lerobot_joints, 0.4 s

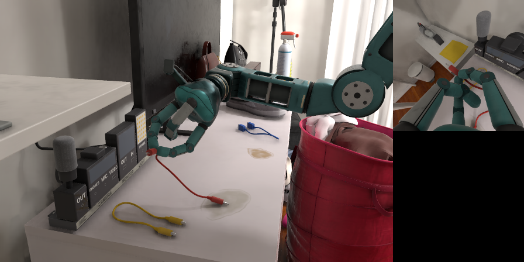R joints 42 20 77 87 -89 65, 575 -149 160, 76 31 -57, -16 -77 -62, 14, tips 0 28 103, 7 4 149, -8 4 148. Torso joints 705. Base. Camera 688 456 405, -28 -90 -33, -96 30 0
{"j1.pos": 41.6, "j2.pos": 19.7, "j3.pos": 77.5, "j4.pos": 87.4, "j5.pos": -88.8, "j6.pos": 64.8, "grip.pos": 9, "thumb_x.pos": 0.0, "thumb_y.pos": 28.3, "thumb_z.pos": 102.9, "index_x.pos": 7.2, "index_y.pos": 4.2, "index_z.pos": 148.5, "middle_x.pos": -7.5, "middle_y.pos": 4.4, "middle_z.pos": 148.3, "t1.pos": 705.3, "forward.pos": 0.0, "left.pos": 0.0, "turn_left.pos": 0.0}

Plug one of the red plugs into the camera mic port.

{"j1.pos": 37.9, "j2.pos": 16.5, "j3.pos": 86.9, "j4.pos": 101.9, "j5.pos": -69.8, "j6.pos": 57.1, "grip.pos": 0, "thumb_x.pos": 0.0, "thumb_y.pos": 28.2, "thumb_z.pos": 102.9, "index_x.pos": -0.8, "index_y.pos": -0.6, "index_z.pos": 143.5, "middle_x.pos": 2.9, "middle_y.pos": -1.6, "middle_z.pos": 141.0, "t1.pos": 705.3, "forward.pos": 0.0, "left.pos": 0.0, "turn_left.pos": 0.0}
